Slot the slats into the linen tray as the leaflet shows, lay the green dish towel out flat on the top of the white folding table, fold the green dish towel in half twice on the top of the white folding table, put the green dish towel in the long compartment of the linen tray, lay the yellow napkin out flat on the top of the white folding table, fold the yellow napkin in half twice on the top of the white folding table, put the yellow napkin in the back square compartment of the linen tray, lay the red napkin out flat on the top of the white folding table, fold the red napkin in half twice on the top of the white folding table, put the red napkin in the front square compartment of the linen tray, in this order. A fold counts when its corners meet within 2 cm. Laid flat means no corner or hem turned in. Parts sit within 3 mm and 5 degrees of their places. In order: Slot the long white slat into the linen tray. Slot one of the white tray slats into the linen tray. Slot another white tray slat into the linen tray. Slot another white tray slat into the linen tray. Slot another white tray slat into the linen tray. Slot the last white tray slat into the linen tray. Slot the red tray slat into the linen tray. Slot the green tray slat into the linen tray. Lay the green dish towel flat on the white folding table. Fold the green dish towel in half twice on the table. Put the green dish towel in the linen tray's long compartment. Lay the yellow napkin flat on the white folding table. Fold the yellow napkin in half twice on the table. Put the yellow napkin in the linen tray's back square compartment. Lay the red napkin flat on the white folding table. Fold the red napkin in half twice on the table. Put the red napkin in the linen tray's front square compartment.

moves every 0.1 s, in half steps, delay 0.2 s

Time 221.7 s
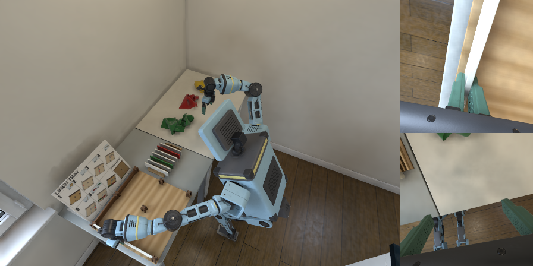C550 R519770532500600500544500590110e594731541 L401839326510599495541500591007e472790341

L501508502
L499510503
L500510500
hold
hold
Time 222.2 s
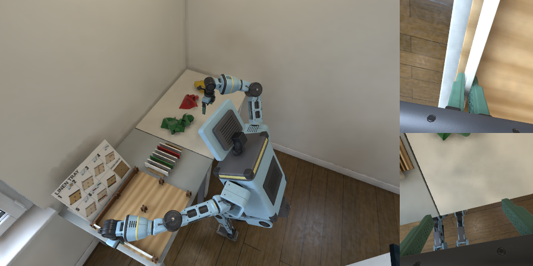C550 R519770532500600500544500590110e594731541 L401840326509599496541500591007e472790341

hold
L500508500499500498514
L500508500499500498511
hold
hold
hold
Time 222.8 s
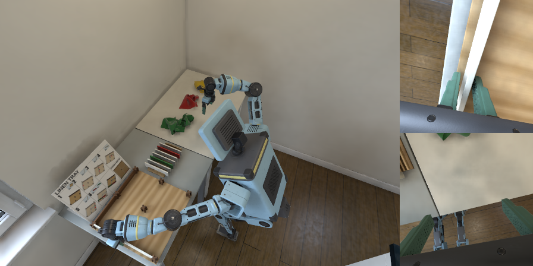C550 R519770532500600500544500590110e594731541 L401841326510599495541500591018e471791342

hold
hold
L501480502
L501458502
L501444502
L501438502
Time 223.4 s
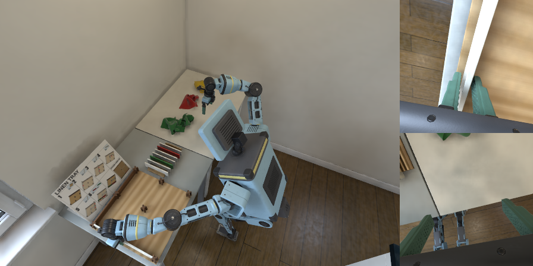C550 R519770532500600500544500590110e594731541 L401836326510599495541500591018e471788342

L501450509
L505472520500500500500
L506488526
L508494525
L508492530
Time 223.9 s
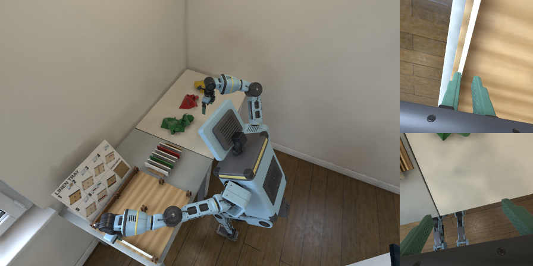C550 R519770532500600500544500590110e594731541 L402826330510599495541500591018e472784341

L508490530501500502500
L511492538
L517498562
L524502585503500501500
L527502598504500502500e507508484
